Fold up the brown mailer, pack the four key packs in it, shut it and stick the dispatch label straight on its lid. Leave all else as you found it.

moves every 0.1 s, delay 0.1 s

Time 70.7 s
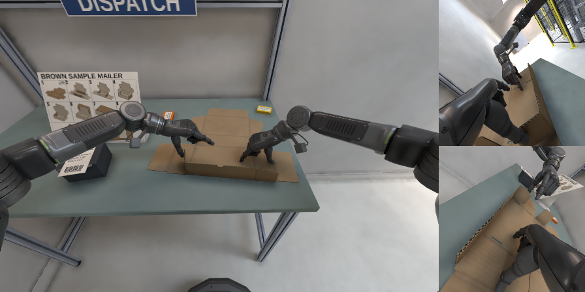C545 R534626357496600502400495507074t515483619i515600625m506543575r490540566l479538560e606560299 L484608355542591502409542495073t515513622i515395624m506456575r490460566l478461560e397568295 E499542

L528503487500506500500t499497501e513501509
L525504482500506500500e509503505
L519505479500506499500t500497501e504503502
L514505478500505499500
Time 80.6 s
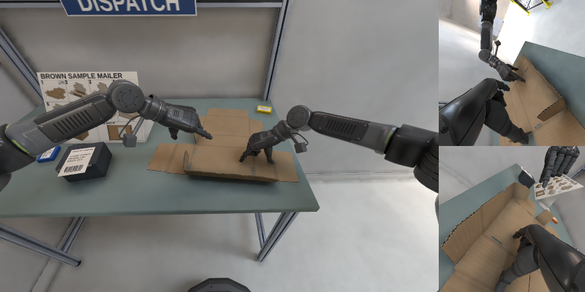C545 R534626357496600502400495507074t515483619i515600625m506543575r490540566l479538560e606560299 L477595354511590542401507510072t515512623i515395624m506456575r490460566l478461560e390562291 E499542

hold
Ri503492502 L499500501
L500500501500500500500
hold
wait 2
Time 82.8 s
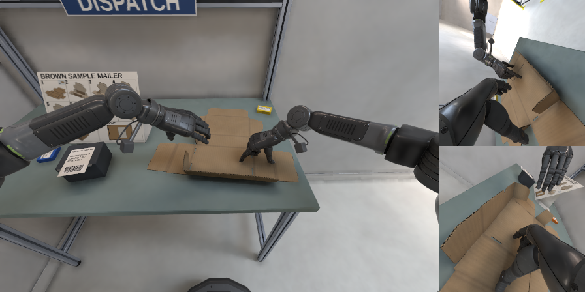C545 R534626357496600502400495507074t515483619i515600625m506543575r490540566l479538560e606560299 L475596354508588546401503511096t515512623i521394624m504394625r487393622l472396602e388562289 E499542

L499525500501500500500
L499537500502500500500e498514496
L499541501e499515496
L500541501502500500500e500516497
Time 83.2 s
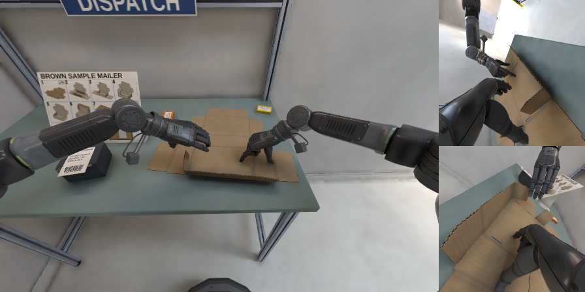C545 R534626357496600502400495507074t515483619i515600625m506543575r490540566l479538560e606560299 L475608354508587548401503511096t515512623i521394624m504394625r487393622l472396602e387566288 E499542

L500536501502500500500
L500527502503500499500
L500518506504500499500
L501512511507500499500
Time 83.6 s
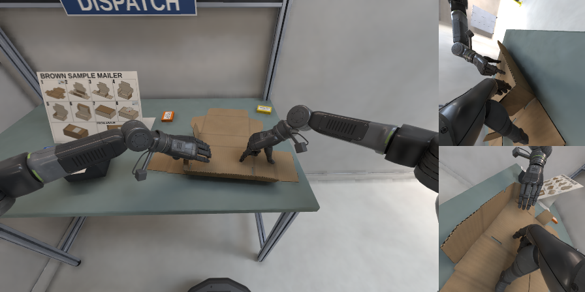C545 R534626356496600502400495507074t515483619i515600625m506543575r490540566l479538560e606560299 L475621354508586551401503511096t515512623i521394624m504394625r487393622l472396602e388572287 E499542

L502507516509500499500
L502503519509500499500
L502501519509500499500
L501501518509500499500
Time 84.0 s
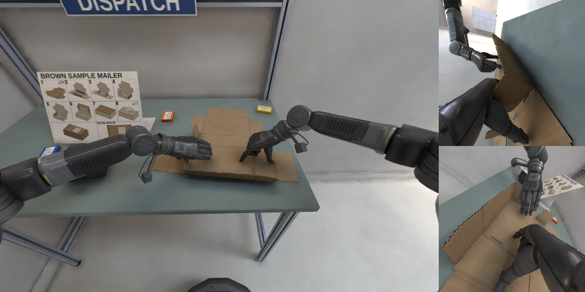C545 R534626356496600502400495507074t515483619i515600625m506543575r490540566l479538560e606560299 L476623363509578562401503511096t515512623i521394624m504394625r487393622l472396602e390576287 E499542

L501501516508500499500
L501502512505500500500
L501503507503500500500
L500506503
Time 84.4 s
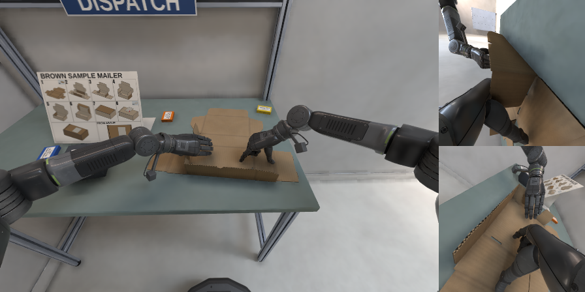C545 R534626356496600502400495507074t515483619i515600625m506543575r490540566l479538560e606560299 L476624368510572568401502512096t515512623i521394624m504394625r487393622l472396602e391578288 E499542

R501513496 L500509501501500500500
R503504496499500497500 L500511501502500500500
R506492496499502500500 L500511500504500500500
R509475496500504504500 L499511499i501501501
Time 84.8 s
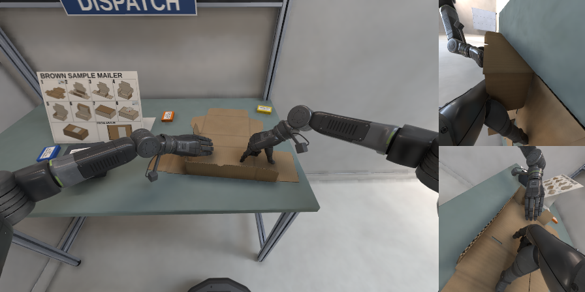C545 R534625356495600501400495508072t514484619i516598626m506543575r490540566l479538560e607560298 L476625368510571570401503512096t515513623i520393623m504394625r487393622l472396602e392579288 E499542

R510459497502505508500t501501502i501500500
R509452495502506510500t500503503i498510498e521487480 Li502502501
R506450491502506512500i498512497e523487476 Lt501499501i502502501
R497459478502507513500i498509497e524492473 Lt501498501
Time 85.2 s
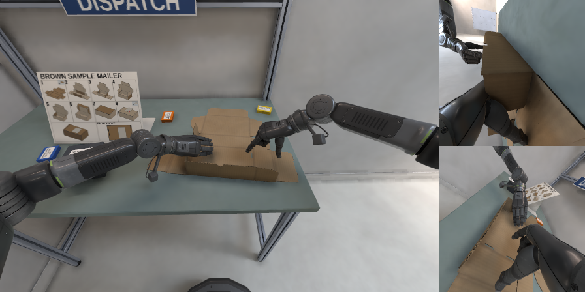C545 R538609354483598504403483515070t515487623i517600626m506543575r490540566l479538560e614557291 L476626369510571570401503512096t514513622i520394624m504394625r487393622l472396602e392579288 E499542

R489470465502507513500e526497468 Li503502501
R483478457502507513500e525500466 Lt502498501
R481486456502507513500e521502468
R485507467502505509500 Lt502497501
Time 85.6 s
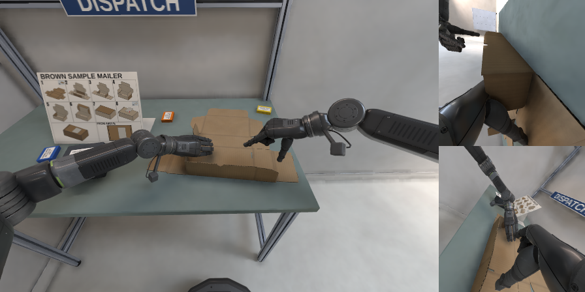C545 R532597340466593510410464524070t515488623i516602625m506543575r490540566l479538560e624555279 L476626369510571570401503512096t514513623i520394624m504394625r487393622l472396602e392579288 E499542

R491526480501502505500 Li504502501
R495534491 Lt502497501
R499530499
R504517512 Lt503497501
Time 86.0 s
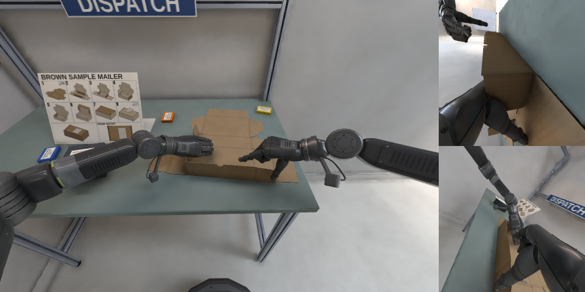C545 R529607332460591513413458527070t515488623i516602625m506543575r490540566l479538560e628559273 L476626369510571570401503512096t515513623i520394624m504394625r487393622l472396602e392579288 E499542

R507505523
R504499529e491504515
R499498530e488502519 Li504502500
R492499530e485502522 Lt503496501
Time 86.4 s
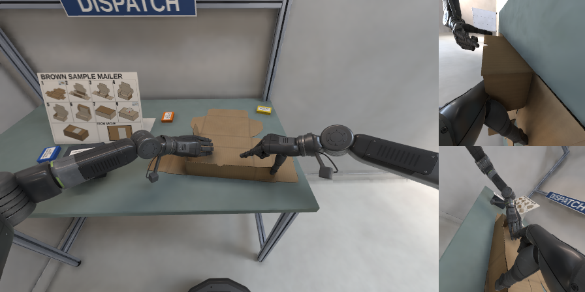C545 R531609342460591512413458527070t517487623i516602625m506543575r490540566l479538560e625563277 L476625369510570570401503511096t515513623i520394624m504394625r487393622l472396602e392579288 E499542

R486500528e482502524
R479502522500498500500t497501500e480504525 Li504500500
R474503517501495500500e478506525
R469503510501493500500t497502501e477505524 Lt503495501i505500500
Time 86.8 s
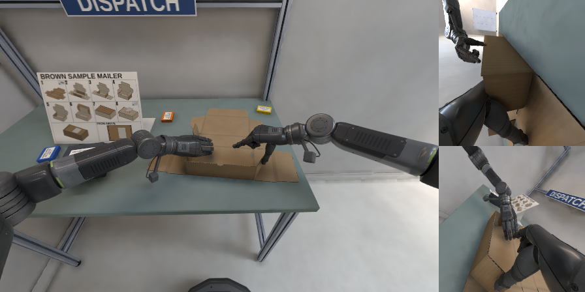C545 R524610352459591511413458525071t516486623i516602625m506543575r490540566l479538560e618564286 L476625369511570570401503512096t515513622i521396624m504394625r487393622l472396602e391579288 E499542

R467503502500493500500t497502501 Lt503494501
R468503495500494500500 Li505499500
R471503489500494500500 Lt504496501
R475502484500494500500t500502501 Lt504499500
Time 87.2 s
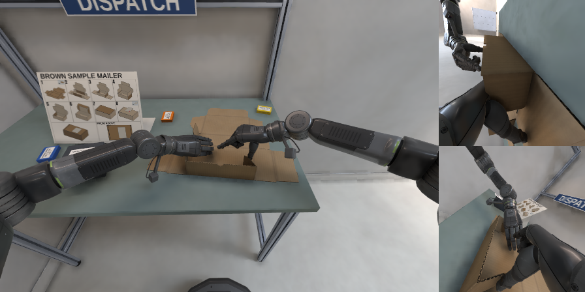C545 R511611352459591507411458516070t513487623i516602625m506543575r490540566l479538560e609566295 L476625369510570571401503511096t514509623i521394624m504394625r487393622l472396602e392579288 E499542

R480502482500495500500t501502501 Lt505499500
R485501482501496500500t502502501
R489500483500496500500
R493500486t502501500 Li504502501
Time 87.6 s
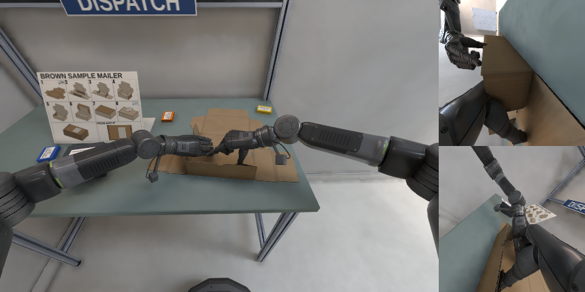C545 R503612345458591505410458510069t513489623i516602625m506543575r490540566l479538560e606566297 L476625369510570571401503511096t514509623i521393624m504394625r487393622l472396602e392579288 E499542

R497500492t502501500 Lt506499501
R503500504500502501500t504501500e500499500
R510499516500504501500t505499500e501500499 L499511498501500501500
R521498524500506500500e504500497 Li503503501
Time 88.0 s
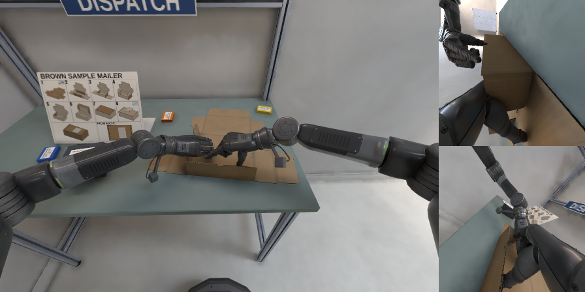C545 R503612344458591504410458509068t515490623i516602625m506543575r490540566l479538560e607566297 L477625369511570571401503512096t514509623i522393624m504394625r487393622l472396602e392579288 E499542

R529497526500507500500t502499500e509499493 Lt506500500
R535495519500508500500t500499500 Lt507500500
R536494510500508500500t499499500 Li502503501
R524496504500505500500
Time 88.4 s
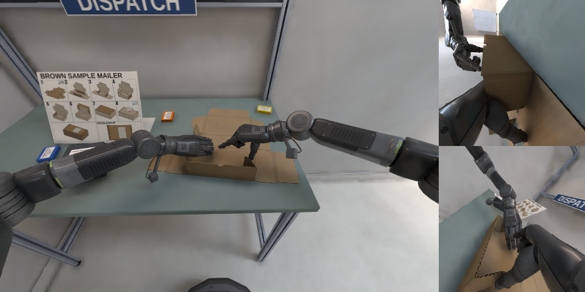C545 R516611353459591509411458519070t516488623i516603625m506543575r490540566l479538560e610566294 L477625369511570571401504512096t515509623i522393624m504394625r487393622l472396602e392579288 E499542

R509499501500502500500
R500500500 Li502503501
hold
Lt507499500
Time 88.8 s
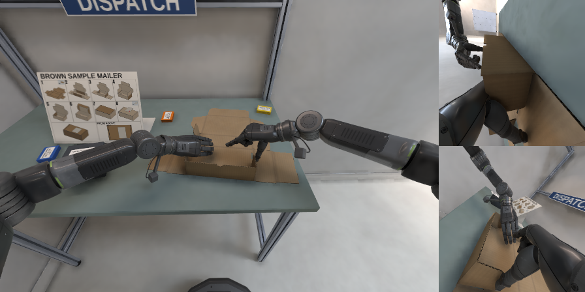C545 R520610354459591510412457522070t515487623i516603625m506543575r490540566l479538560e614565291 L477625369511570571401503512096t515510623i522394624m504394625r487393622l472396602e391579288 E499542

hold
Li502504501
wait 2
Li502506502
hold
Li502508502
Li501510503
Li501512503
Lt506498500i501514504
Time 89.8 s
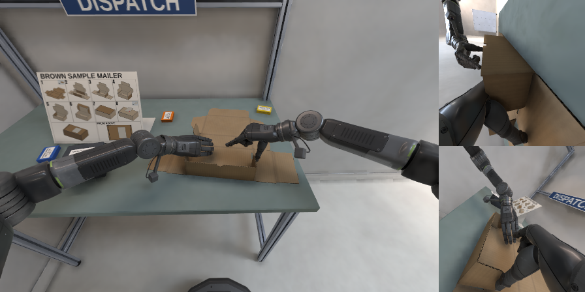C545 R520610354459591510412458522070t515487623i516603625m506543575r490540566l479538560e614565291 L477625369511570571401503512096t515510622i521395624m504394625r487393622l472396602e391579288 E499542

Li502512503
Li502512503
Lt505498501
Li503511503
hold
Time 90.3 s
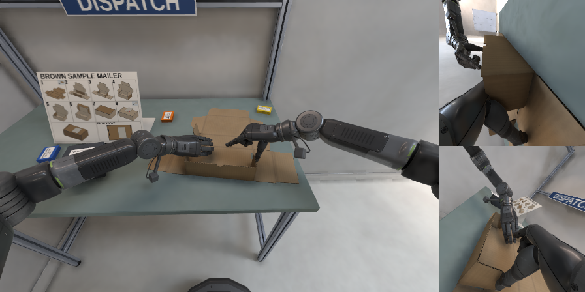C545 R520610354459591510412457522070t515487623i516603625m506543575r490540566l479538560e614565291 L477625369511570571401503512096t515510622i520398625m504394625r487393622l472396602e391579288 E499542

Li503510502
hold
Li504509502
hold
Li504510502
Lt504498500
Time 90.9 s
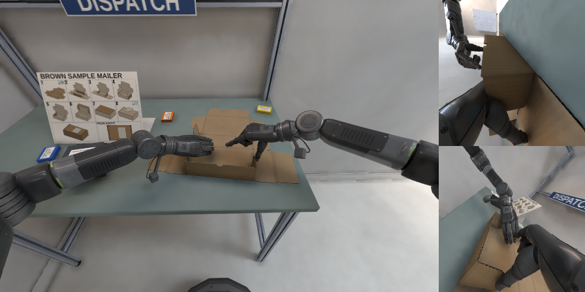C545 R520610354459591510412457522070t515487623i516603625m506543575r490540566l479538560e614565291 L477625369511569571401504512096t515511622i520399625m504394625r487393622l472396602e391579288 E499542

hold
Li504511502
Li504511503
Li504512503
L496512498i504511502
Li504510502
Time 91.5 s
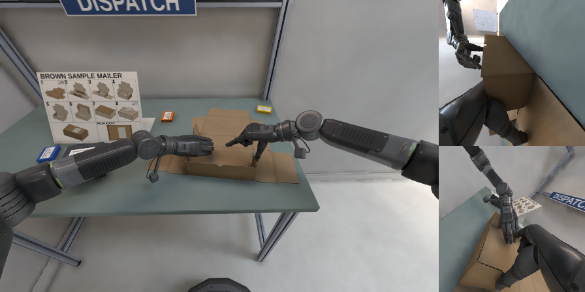C545 R520610354459591510412457522070t515487623i516603625m506543575r490540566l479538560e613565291 L477625369511569571401504512096t515510622i520399625m504394625r487393622l472396602e391579288 E499542

hold
Li504511502
hold
hold
Li504510502
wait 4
Li505510502
hold
hold
Li505510503
hold
L496512498
hold
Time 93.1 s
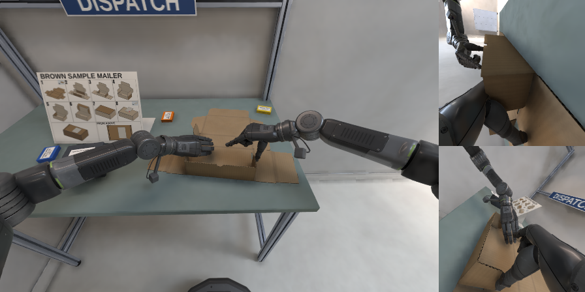C545 R520610354459591510412457522070t515487623i516603625m506543575r490540566l479538560e613565291 L477625369511569571401504512096t515510622i521399626m504394625r487393622l472396602e391579288 E499542

hold
Li505509502
hold
hold
Li505508502
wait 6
Re500510498
Re499519497
R499500500e498523496
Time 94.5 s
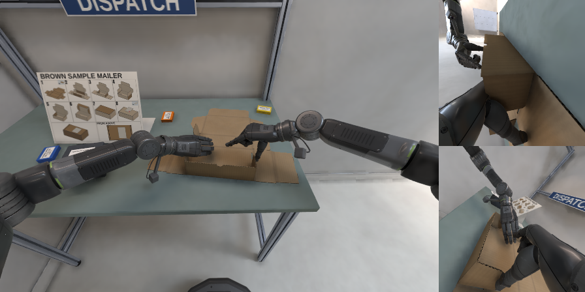C545 R520610354459590510412457522070t515487623i516603625m506543575r490540566l479538560e614567291 L477625369511569571401504512096t515509622i521398625m504394625r487393622l472396602e391579288 E499542

Re497524496
Re496525496 Li505508501
Re495525496
Re493525496 Li505508502
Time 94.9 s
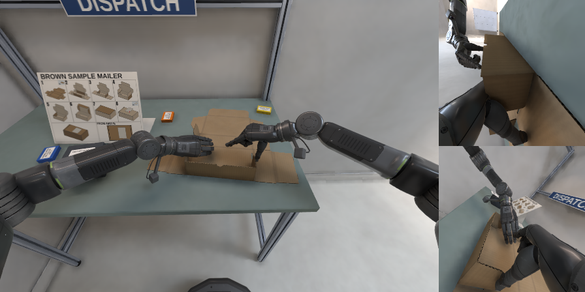C545 R520610354459591510412458522070t515487623i516603625m506543575r490540566l479538560e612577289 L477625369511569571401504512096t515509622i521398625m504394625r487393622l472396602e391579288 E499542

Re491526496 Li504511503
Re489527496 Li504512503
Re488526496 Li504510502
Re485527497 Li505510502
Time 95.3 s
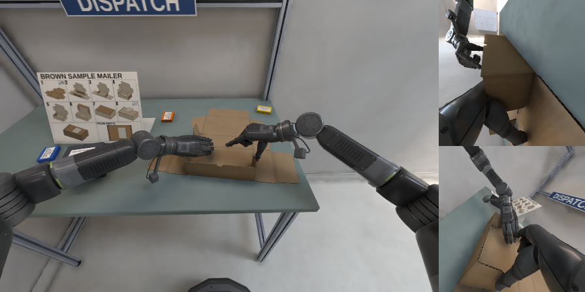C545 R520610354459590510412457522070t515487623i516603625m506543575r490540566l479538560e608591287 L477625369511569571401504512096t515509622i521399625m504394625r487393622l472396602e391579288 E499542

Re486523497
Li504511503
hold
Li504510502
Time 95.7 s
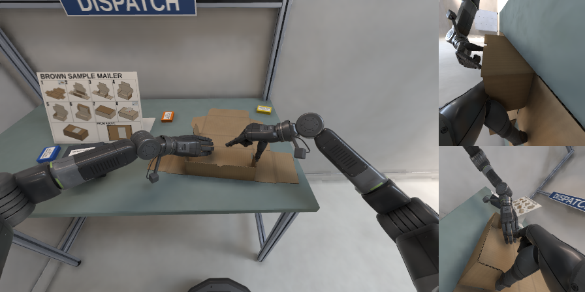C545 R520610354459590510412457522070t515487623i516603625m506543575r490540566l479538560e604597286 L477625369511569571401504512096t515510622i521399625m504394625r487393622l472396602e391579288 E499542

hold
Li505509502
hold
Li504510502
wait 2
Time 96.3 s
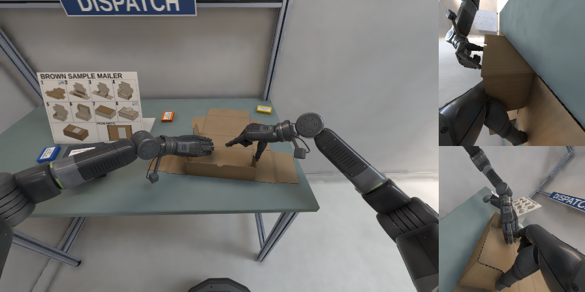C545 R520610354459591510412458522070t515487623i516603625m506543575r490540566l479538560e604596286 L477625369511569571401504512096t515510622i521399625m504394625r487393622l472396602e391579288 E499542

R507492500500499497500t500502501i499498501 Li504511502
R516484499499498494500t500508502i499492501 Li505510502
R527483497498497492500t500511501i500488500
R537488495498496491500t500513501i500489496
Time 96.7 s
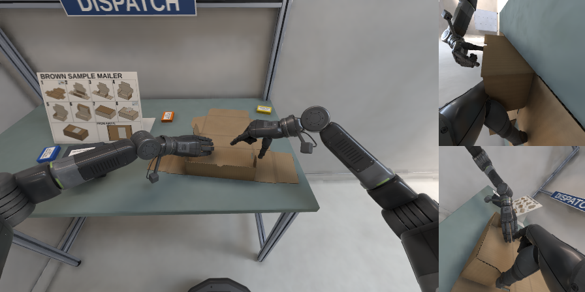C545 R524606353464593509409462520062t515493624i515596626m506543575r490540566l479538560e606594287 L477625369511569571401504512096t515510622i521399625m504394625r487393622l472396602e391579288 E499542

R545496495498496490500t500510497i500490490
R549504495498496489500t500509492i501489483
R551509494497495488500t500511484i500494490
R549512494498495489500t500510486i500497493
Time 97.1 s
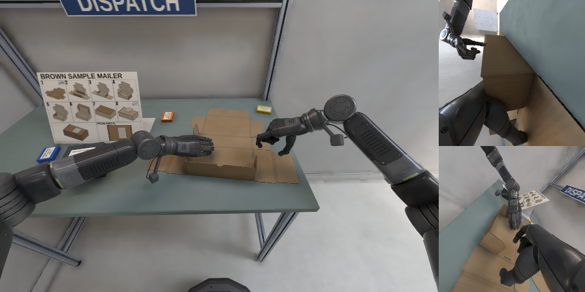C545 R545606351477597505404477516038t516508619i516579612m506543575r490540566l479538560e612587284 L477625369511569571401504512096t515510622i521399625m504394625r487393622l472396602e391579288 E499542

R545519497498496490500t499503499i500498499m500500499l500501499
R538527500498497493500t500506501i502492496m500500497r500501498l500501498
R527530502499498496500t500500499i500499500m500501500r500501500l500501500
R517530503t501506494i501497498m500500499r500500499l500500499
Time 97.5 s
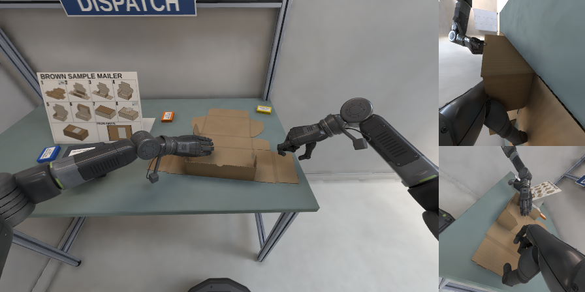C545 R563615350489599501401489511027t516517612i517574607m506543573r490541565l479539559e617585280 L477625369511569571401504512096t515510622i521399625m504394625r487393622l472396602e391579288 E499542

R506528503t500499496i499504500m500500501r500500501l500500501
R498526502m500500501
R494520501t500497499r500500501 Li504510502
R492514501e498503501
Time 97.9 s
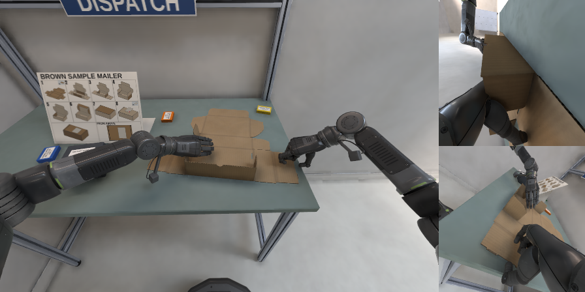C545 R566627351489599501401489510028t516517608i516577607m506544574r490541566l479540559e616589279 L477625369511569571401504512096t515510622i521399625m504394625r487393622l472396602e391579288 E499542

R490506502
R490502501
R489502501
R490502501
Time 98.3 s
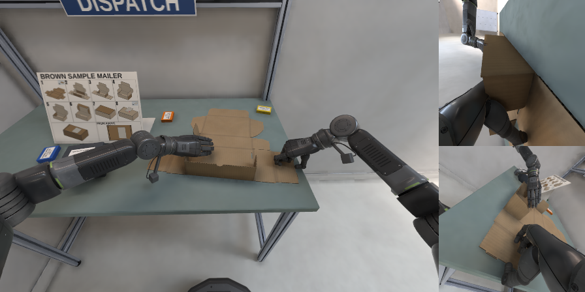C545 R563629352490600502401490510030t516515607i516578607m506544574r490541566l479540560e615589280 L477625369511569571401504512096t515510622i521399625m504394625r487393622l472396602e391579288 E499542

R491502500
R492501500
R494498500t500502499
R494495500t500503499
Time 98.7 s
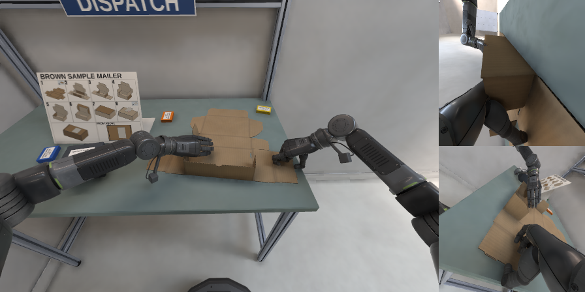C545 R562629352491600502401490510032t516514608i516578607m506544574r490541566l479540560e614590280 L476625369512569571401504512096t515510622i521401626m504394625r487393622l472396602e391579288 E499542

R494491500t500504499
R493487501
R492485501t499505498
R491483501
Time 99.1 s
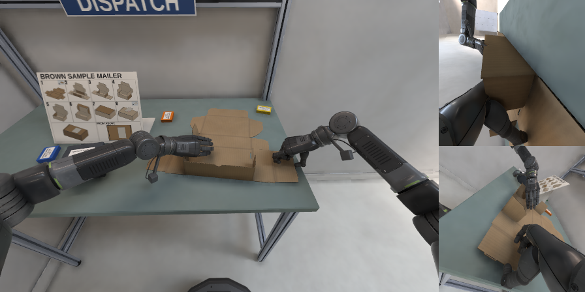C545 R561625352490600501401490511032t517514608i516578607m506544574r490540566l479540560e614589280 L476625369512569571401504512096t515510622i521402626m504394625r487393622l472396602e390579288 E499542

R489483501t499505497
R486483501t499505497
R484484502
R481485502
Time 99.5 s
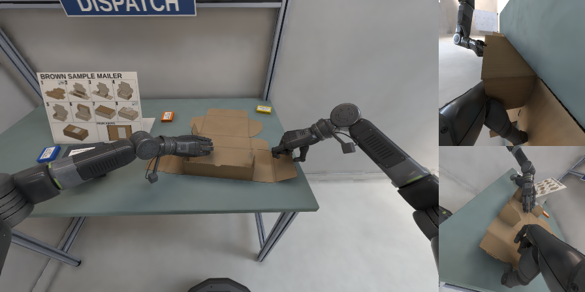C545 R558619352490600502401490511029t516516607i516578607m506544574r490540566l479540560e614587282 L476625369512569571401505512096t516510622i521403626m504394625r487393622l472396602e390579288 E499542

R479486502
R477487503t499502499
R477490503t499501499
R481493503
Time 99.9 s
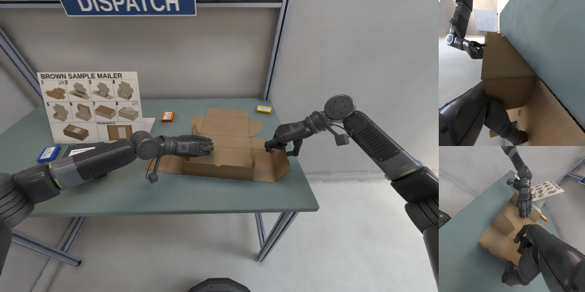C545 R551613353490599501401490510027t516519606i516578607m506544574r490540566l479540560e612586286 L476625369512569571401504512096t516509622i521403626m504394625r487393622l472396602e391579288 E499542

R501497500t499499500
R521502498t499498500
R530502497
R528500497t500498500
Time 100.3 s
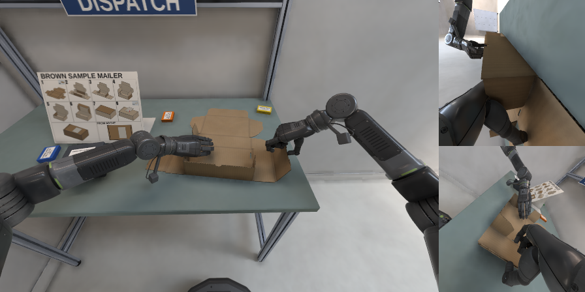C545 R554612352490599501401490510028t515518606i516578607m506544574r490541566l479540560e612585286 L477625369512569571401504512096t516509622i521403626m504394625r487393622l472396602e391579288 E499542

R516498498
R505499500t501498500
Rt501499500
hold
hold
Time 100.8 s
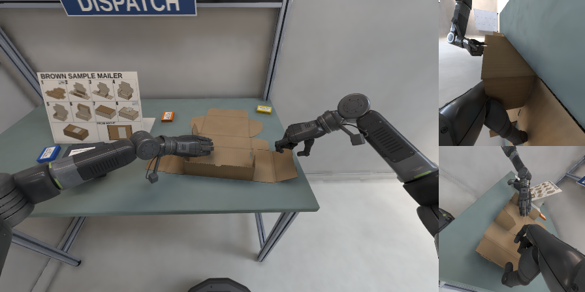C545 R560612352490599501401490510029t516517607i516578607m506544574r490541566l479540560e615585283 L477625369512569571401504512096t516509622i521403626m504394625r487393622l472396602e391579288 E499542

hold
R499501502
R499501503
hold
R500500501
hold
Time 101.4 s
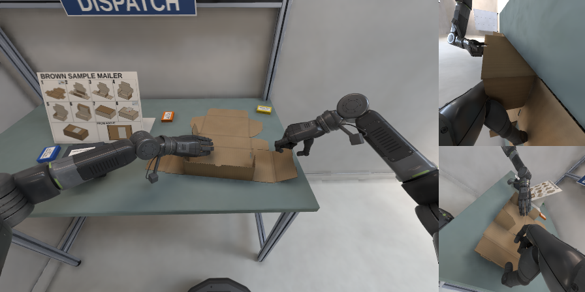C545 R560612352490599501401490510029t516517607i516578607m506544574r490541566l479540560e615585283 L477625369512569571401504512096t516509622i521403626m504394625r487393622l472396602e391579288 E499542

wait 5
R495498510500506500500
R491495519500512500500e496496507
R488493525500516500500
R487493527500517500500
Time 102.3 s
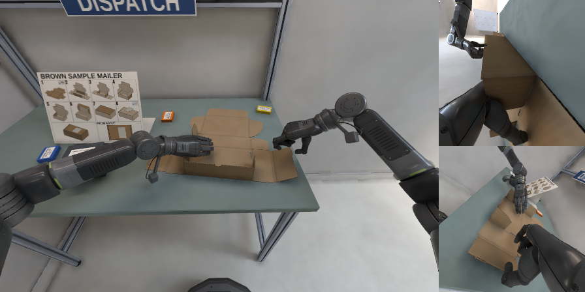C545 R559611356490599502402489519029t516517607i516578607m506544574r490541566l479540560e614584285 L477625369512569571401504512096t516509622i521403626m504394625r487393622l472396602e391579288 E499542

R487494528500517500500
R488495528500517500500
R490499527500518500500
R491504527501517500500
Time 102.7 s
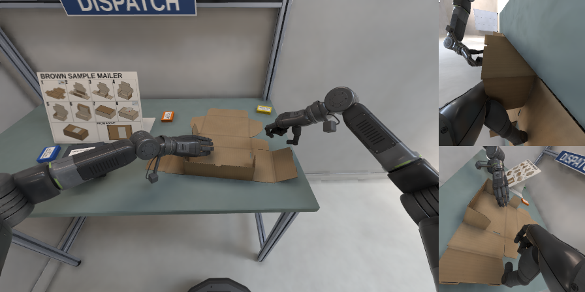C545 R554609367490599504410490542029t516517607i516578607m506544574r490541566l479540560e610583290 L477625369512569571401504512096t516509622i521403626m504394625r487393622l472396602e391579288 E499542

R494515529501511500500
R497525530
R499529526500500499500
R500528520
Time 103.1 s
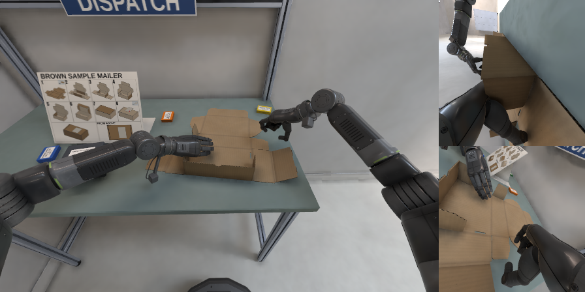C545 R551615379491599506418489556029t516517607i516578607m506544574r490541566l479540560e603584295 L477625369512569571401504512096t516509622i521403626m504394625r487393622l472396602e391579288 E499542

R498526511
R496526504
R494520501
R494514501 Li505506501
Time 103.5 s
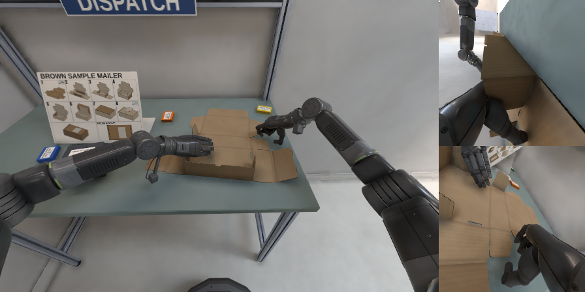C545 R550626385492600505418490556029t516517607i516578607m506544574r490541566l479540560e596587297 L477625368512569571401504512096t516509622i521403626m504394625r487393622l472396602e391579287 E499542

R492507501
R491503501t500499500
R490503501 Li505506502
R491503501
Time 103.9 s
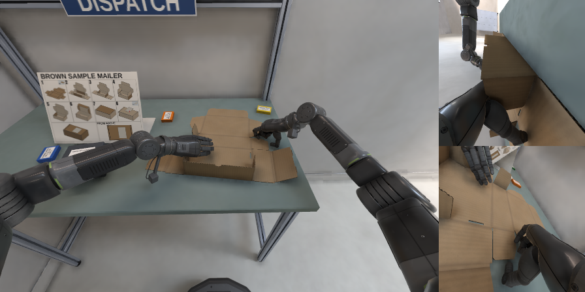C545 R548629385492600506418490556029t515517607i516578607m506544574r490541566l479540560e594589298 L477625369512569571401504512096t516509622i521403626m504394625r487393622l472396602e391579288 E499542

R494502501
R495501500t502500500 Li505506501
R496499500 Li505505501
R497496500 Li505504501
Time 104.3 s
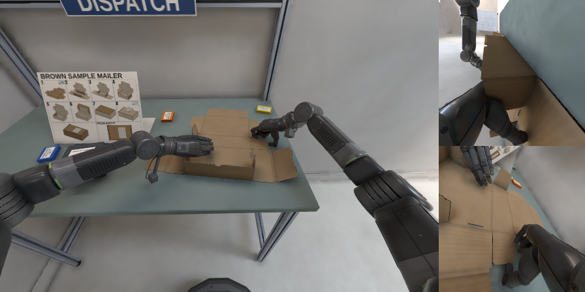C545 R546629385492600506418490556030t514515607i516578607m506544574r490541566l479540560e594589299 L476625369512569571401505512095t516509622i521403627m504394625r487393622l472396602e391579288 E499542

R497491500t503501500e503494501 Li505505501
R496487500 Li505504501
R494484500t503501499 Li505503500
R492483501
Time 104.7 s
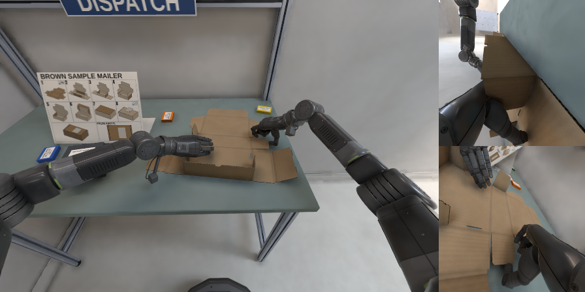C545 R546626385492600506418490556031t515515608i516578607m506544574r490541566l479540560e594587299 L476625369512569571401505512095t516509622i521403627m504394625r487393622l472396602e391579287 E499542

R489481501t504502499 Li505502500
R488482501
R497485500 Li505503501
R508492499 Li505504501
